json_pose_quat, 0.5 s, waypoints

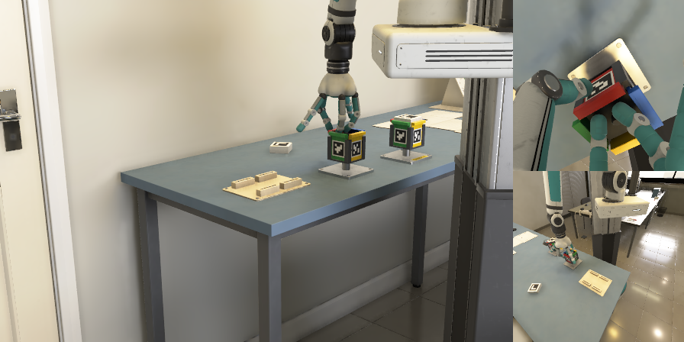R 233 -360 939, 1 -2 -100, -76 65 -2, 30, tips 0 -23 147, 109 -35 132, 13 19 146, -13 18 146, -108 -35 134. Base. Camera 277 1360 1292, 10 -96 -27, -100 -10 -2
{"arm": {"position": [0.233, -0.360, 0.939], "rotation": [0.002, 0.416, -0.909, 0.011], "gripper": 0.030, "thumb": [0.000, -0.023, 0.147], "index": [0.109, -0.035, 0.132], "middle": [0.013, 0.019, 0.146], "ring": [-0.013, 0.018, 0.146], "little": [-0.108, -0.035, 0.134]}, "base": [0.000, 0.000, 0.000]}

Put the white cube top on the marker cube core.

{"arm": {"position": [0.280, -0.383, 0.965], "rotation": [0.002, 0.461, -0.887, 0.012], "gripper": 0.045, "thumb": [0.000, -0.032, 0.147], "index": [0.112, -0.036, 0.130], "middle": [0.018, 0.026, 0.146], "ring": [-0.018, 0.026, 0.146], "little": [-0.112, -0.036, 0.130]}}
